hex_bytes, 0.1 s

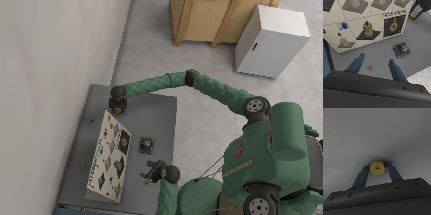R -84 1512 873, 0 100 0, -100 0 -5, 53. L 105 1353 441, -46 81 36, 62 0 79, 70. Camera 2388, 11 85 52, 99 -13 0

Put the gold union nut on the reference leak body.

7FE8008078008008008C98008008008008008005DE
